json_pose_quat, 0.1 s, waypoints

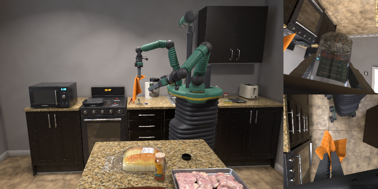R 435 -268 1322, 0 0 -100, 1 100 0, 6. L 505 288 1291, 54 -70 -47, 79 61 0, 74. Base. Camera 1057 1688 1544, -31 -93 -20, -95 32 -1
{"right": {"position": [0.435, -0.268, 1.322], "rotation": [0.001, -0.003, -1.000, 0.001], "gripper": 0.006}, "left": {"position": [0.505, 0.288, 1.291], "rotation": [0.461, 0.377, 0.770, -0.227], "gripper": 0.074}, "base": [0.000, 0.000, 0.000]}

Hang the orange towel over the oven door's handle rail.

{"right": {"position": [0.435, -0.269, 1.322], "rotation": [0.000, 0.000, -1.000, 0.000]}, "left": {"position": [0.505, 0.287, 1.292], "rotation": [0.462, 0.377, 0.771, -0.226], "gripper": 0.056}, "base": [0.069, -0.012, -0.170]}
